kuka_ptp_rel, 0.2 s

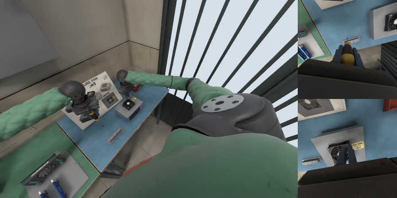R joints 40 48 -52 113 61 -98 36, 675 -253 135, 0 1 -100, 28 -96 -1, 8. L joints 70 34 -81 127 75 -97 77, 557 18 260, 0 -1 -100, -22 -97 1, 29. Torso joints 879. Base. Head -38 50. Camera 125 -50 773, 50 -40 -77, -62 -79 0

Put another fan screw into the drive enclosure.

R: PTP_REL {A1 -0.20, A2 -0.05, A3 -0.11, A4 -0.24, A5 -0.25, A6 0.30, A7 -0.15}
R: GRIP(5.2)
L: GRIP(0.0)
